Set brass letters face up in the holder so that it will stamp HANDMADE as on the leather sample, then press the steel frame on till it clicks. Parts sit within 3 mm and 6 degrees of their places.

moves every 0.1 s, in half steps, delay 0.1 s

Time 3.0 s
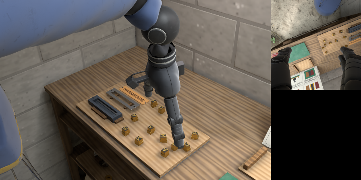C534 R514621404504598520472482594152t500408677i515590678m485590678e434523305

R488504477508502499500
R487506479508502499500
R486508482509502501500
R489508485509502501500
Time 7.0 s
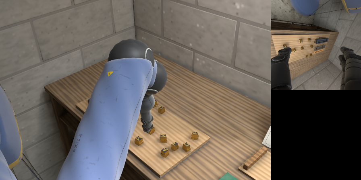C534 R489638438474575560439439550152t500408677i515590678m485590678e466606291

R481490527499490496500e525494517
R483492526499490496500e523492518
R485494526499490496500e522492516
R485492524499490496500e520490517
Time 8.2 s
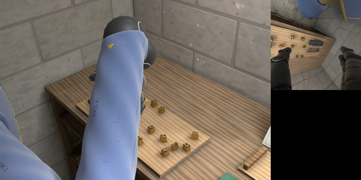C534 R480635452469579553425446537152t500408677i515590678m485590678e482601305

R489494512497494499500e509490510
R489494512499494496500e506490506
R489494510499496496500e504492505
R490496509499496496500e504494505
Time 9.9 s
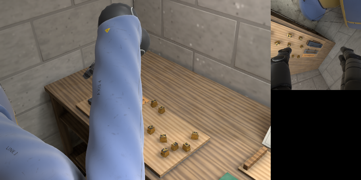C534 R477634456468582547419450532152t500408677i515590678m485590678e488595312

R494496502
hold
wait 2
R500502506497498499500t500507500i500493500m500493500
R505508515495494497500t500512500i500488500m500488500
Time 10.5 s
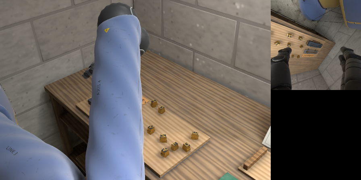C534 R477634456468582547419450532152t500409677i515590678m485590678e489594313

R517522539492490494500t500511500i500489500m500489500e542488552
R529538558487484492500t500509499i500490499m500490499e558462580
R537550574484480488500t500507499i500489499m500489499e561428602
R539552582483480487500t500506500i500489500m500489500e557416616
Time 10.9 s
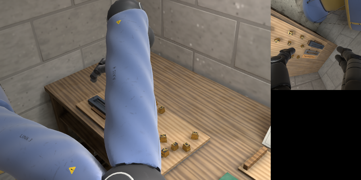C534 R481639464467586540415455528132t500422677i515576678m485576678e497590324

R541552581482478485500t500506500i500488500m500488500e558436628
R542552579482478483500t500507500i500488500m500488500e558462635
R544554583483478480500t500508500i500488500m500488500e553472643
R543554587485478480500t500508500i500488500m500488500e545478645
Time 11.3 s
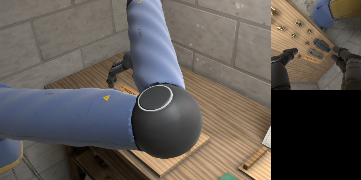C534 R490651480470593523408466519109t500430677i515561678m485561678e510576352

R544556589485478480500t500509500i500488500m500488500e536480650
R547558592484476478500t500509500i500488500m500488500e529482653
R545558593484476476500t500510500i500488500m500488500e517476656
R541560588486476477500t500510500i500488500m500488500e498446648
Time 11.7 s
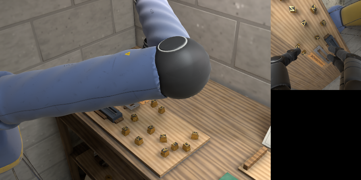C534 R501664499480598507402479505083t500441677i515547678m485547678e519572385

R535558575489480480500t500510500i500488500m500488500e482428632
R525552551495486485500t500512500i500488500m500488500e478438595
R515546527498492488500t500512500i500488500m500488500e488472554
R507532508t500512500i500495500m500495500e499502521
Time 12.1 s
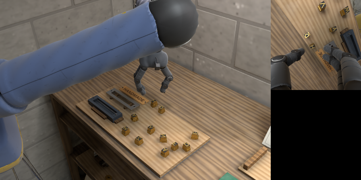C534 R509678514491600496401491491056t500453677i515532678m485532678e516559413

R501522502t500512500i500496500m500496500e504514505
R498510501t500512500i500498500m500498500
R497502503t500501499i500497499m500497499
R497498503t500501500i500499500m500499500
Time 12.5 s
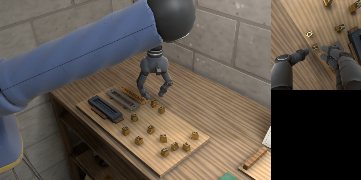C534 R511683515494600496401494490034t500469677i515525678m485525678e516559417

Rt500502500i500499500m500499500
Rt500507499i500497499m500497499
Rt500510497i500494498m500494498
R498498501t500499500i500501500m500501500
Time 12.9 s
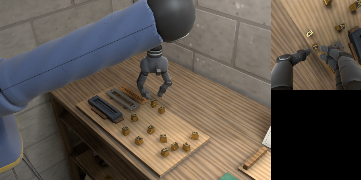C534 R511684515495600496401494490027t500473676i515523677m485523677e516560417

R498502501500502500500t500501500i500499500m500499500
R499508498t500498502i500503502m500503502
R499516498500502500500i500502501m500502501
R498520501500502500500
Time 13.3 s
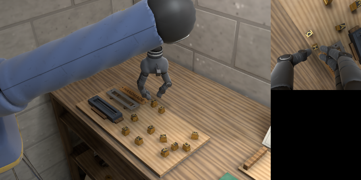C534 R511685515494600496401494491025t500475676i515522677m485522677e516560416

R498522501
R498520501
R498514501
R498508501
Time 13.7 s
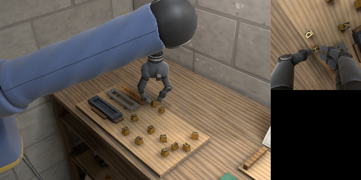C534 R511690515494600496401494492027t500474677i515524678m485524678e518564417

hold
hold
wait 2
Rt500505500i500497501
hold
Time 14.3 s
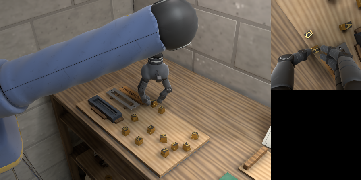C534 R511691515494600496401494492027t500474677i515524678m485524678e518565417

Rt500506500i500496501
Rt500504500i500495500
Ri500494499
Ri500495499
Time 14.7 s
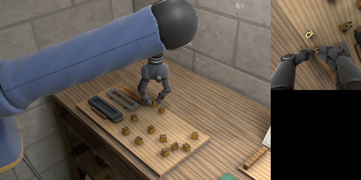C534 R511691515494600496401494492019t500480677i515520679m485524678e518565417

Rt500502499i500493498
Rt500503499i500493498
Rt500505498i500492497
Rt500506498
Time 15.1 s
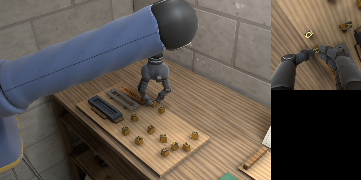C534 R511691515494600496401494492017t500481677i515517679m485524678e518565417

Rt500507498
Rt500508498
R496496501
R496488501
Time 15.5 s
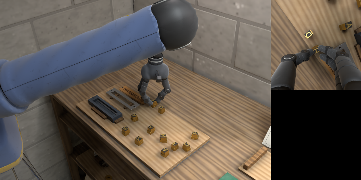C534 R511691515494600496401494492016t500482677i515517679m485524678e518565417

R498476501
R496456499
R491440499e489466491
R475450493500498500500e490468489
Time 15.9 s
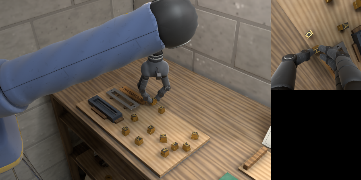C534 R511686515494600496401494492015t500483677i515518679m485524678e517562416

R452468488500494500500
R426486478500492500500
R404494470498490501500
R390498466498488501500e498494492
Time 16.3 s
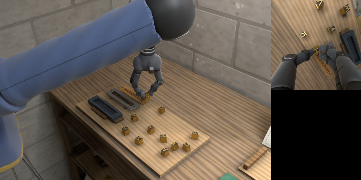C534 R499679511495600496401494488015t500483677i515518679m485524678e515557412

R386498466500488500500e496492495
R393498468501488502500e499498496
R404500470499488503500e499498504
R427506477499492503500
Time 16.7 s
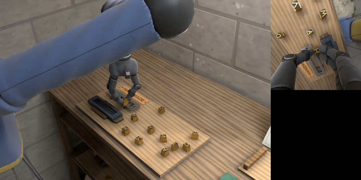C534 R476679504496600496402495479015t500483677i515518679m485524678e514554412

R452510488499496503500
R475512495
R491508499
hold
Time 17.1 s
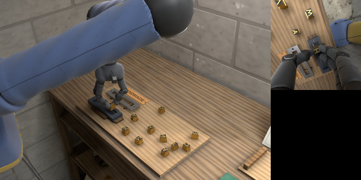C534 R468681501495600496403494476015t500483677i515518679m485524678e515555414

R496500501
hold
hold
hold
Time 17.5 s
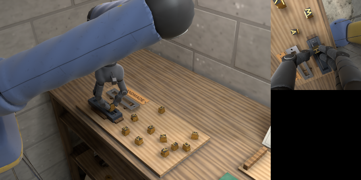C534 R467682501495600495403494476015t500483677i515518679m485524678e515556414

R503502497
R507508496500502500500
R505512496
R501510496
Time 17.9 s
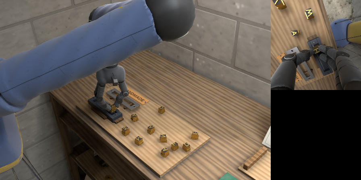C534 R469684500495600496403494477015t500483677i515518679m485524678e516558413

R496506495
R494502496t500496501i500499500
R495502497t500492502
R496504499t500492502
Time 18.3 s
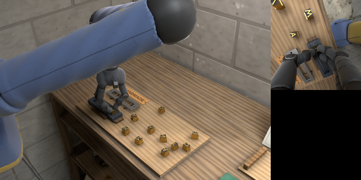C534 R468685499495600495403494477011t500485676i515514678m485524678e516559413

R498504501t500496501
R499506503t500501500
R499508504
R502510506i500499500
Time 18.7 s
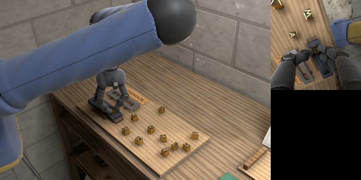C534 R468686499494600495403493477017t500481677i515516678m485524678e516559413

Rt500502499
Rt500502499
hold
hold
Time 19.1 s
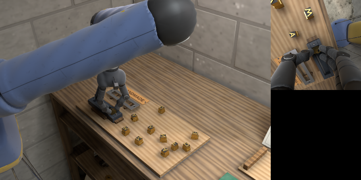C534 R469687499494600495403493477016t500483676i515519679m485524678e516560413

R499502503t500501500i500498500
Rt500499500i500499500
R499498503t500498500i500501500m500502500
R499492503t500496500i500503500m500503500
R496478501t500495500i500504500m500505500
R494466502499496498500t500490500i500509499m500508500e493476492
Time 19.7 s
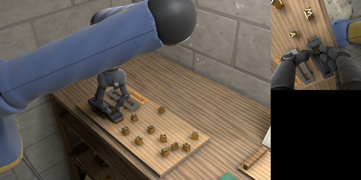C534 R469686500494600495403493477020t500481676i515521679m485525678e516560413

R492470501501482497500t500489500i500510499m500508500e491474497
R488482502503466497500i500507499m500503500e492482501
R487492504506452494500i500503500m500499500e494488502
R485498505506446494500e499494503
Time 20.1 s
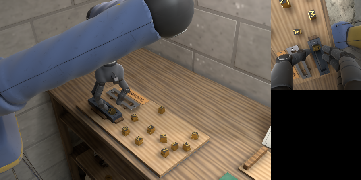C534 R468681500497600496407495464040t500470676i515530678m485533678e514554413

R489500504505458496500e501500497
R492502501504472499500e501504496
R496502501502486499500
R496502501
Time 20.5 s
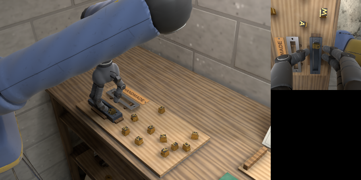C534 R466682501500600500423500437040t500468676i515531678m485531678e514553414

Rt500500501
hold
R498498501
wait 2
R501498502497508503500t500502500i500498500m500499500
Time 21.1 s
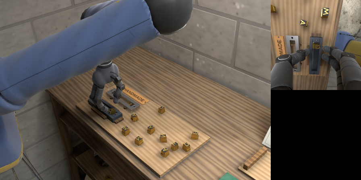C534 R466682501500600500424500435040t500468677i515531678m485531678e514553414

R503498501492518507500t500506498i500495499m500496499
R505500503487528511500t500502500i500498500m500499500
R505502503482536514500t500506499i500496499m500496499
R507504502482538514500t500500501i500499500m500498500
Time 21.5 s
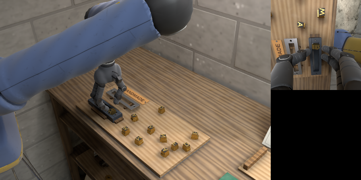C534 R467682501495600495417493445034t500472676i515528678m485529678e514555415

R507506502483534512500t500503499i500497499m500497499
R503510501487524511500t500498500i500500501m500499500e507520508
R499512503492516507500e504514507
R499510503496508501500m500500501e504512505
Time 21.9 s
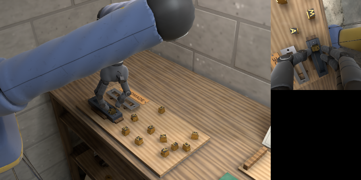C534 R468684500483597485407479469030t500474676i515526678m485526677e516559418

R498510501
R498508501500500500500i500500499
R498506501
hold
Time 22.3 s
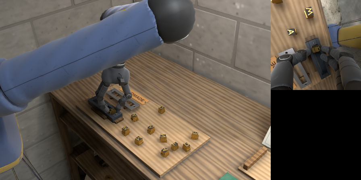C534 R468687501481597484406477473032t500472676i515527678m485527678e517561419

hold
hold
Rt500505501i500496501
hold
Rt500505501i500496501
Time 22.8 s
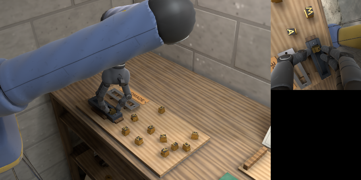C534 R468687501481597484406477473030t500474677i515525678m485527678e517562419

Rt500505501i500496501
Rt500506500i500495500
Rt500508499i500494499
Rt500511497i500493499
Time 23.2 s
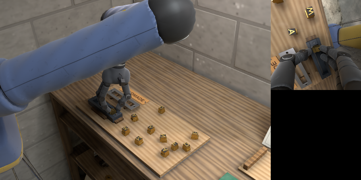C534 R469687501482597485406478473025t500476679i515520679m485527678e517561419

Rt500513496i500494499
Rt500514495i500493499
Ri500492498
Ri500491497
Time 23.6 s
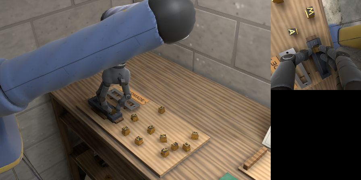C534 R469687501482597485406478473023t500477678i515519679m485527678e517561419

Rt500514495
hold
R493498498
R493494498
R493486498
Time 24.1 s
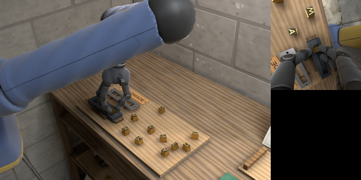C534 R469687501482597485406478472023t500477678i515518679m485527678e516561419

R493480498i500491497
R496476499i500493497
R498476501i500496498
R499476503i500501501
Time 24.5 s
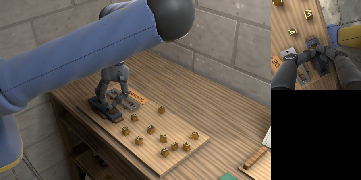C534 R468682500481597484406478473005t500490674i515509676m485527678e516559417

R497480503i500505502
R496486501
hold
Ri500502501
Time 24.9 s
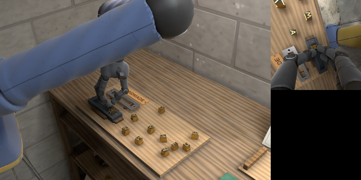C534 R468680501481597484407477473007t500491674i515514678m485527678e515557417

R498498501
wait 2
R497498499501506497500t500486503i500507500m500495500
R497500497503516495500
R492500490505536490500e503508465
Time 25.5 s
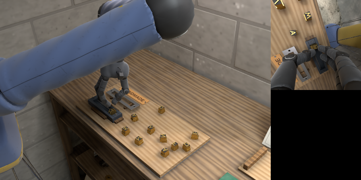C534 R468680500482597486405479478018t500481676i515519678m485523678e516558415

R491502484508552485500e505510450
R488502483508560480500e505510452
R488502483508562480500e504510461
R490502489508554485500e503506470
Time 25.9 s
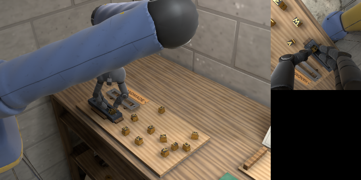C534 R467681497490599496401491513022t500477676i515521678m485522678e516559408

R492500490506542487500
R494500494504526492500
R495498497501512496500
R497498499499504498500
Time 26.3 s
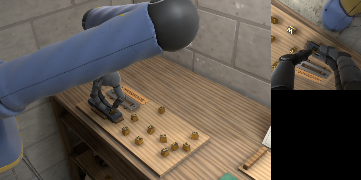C534 R466681496498600502408497539022t500477676i515521678m485522678e516559404

hold
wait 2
R496504499
R495510497
R495514497
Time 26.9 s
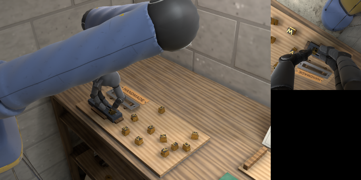C534 R466682495498600502408497539022t500477676i515521678m485522678e517560405

R496516499
R496516501
R496512501
R495504504
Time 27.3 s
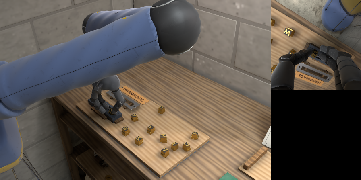C534 R465685495498600502408497539022t500477676i515521678m485522678e517562406

R492502509
R491504511
R492506513
R494504513
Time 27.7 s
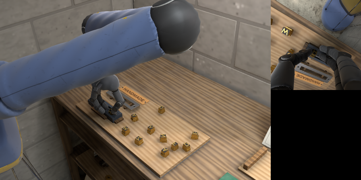C534 R464686496498600502408498539023t500476676i515521678m485522678e518563408

R494504513
R494504513
R494502513
R493502511
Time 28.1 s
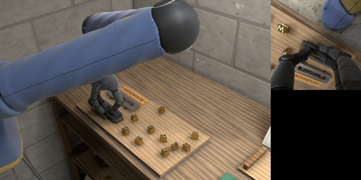C534 R464688499498600502408498540022t500477676i515521678m485522678e518564411

R492500509
hold
R496498501
R501498497e501500489
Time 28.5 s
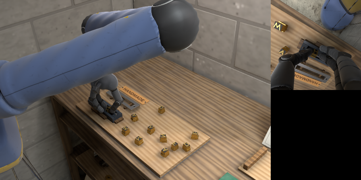C534 R463688500498600502408498539022t500477676i515521678m485522678e518564413

R503498495e501500485
R501498497e503502484
Re503504491
hold
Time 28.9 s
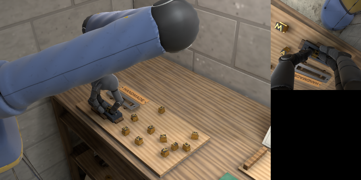C534 R463688499498600502408497539022t500477676i515521678m485522678e518564412

hold
Rt500505501m500496501
hold
Rt500506500m500496501
Rt500506499m500495500
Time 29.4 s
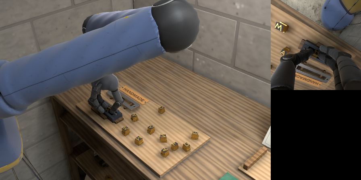C534 R464688500498600502408497539018t500480677i515521678m485519679e518564412

Rm500494499
Rt500505499m500494499
Rt500507499m500493499
Rt500508499m500493498
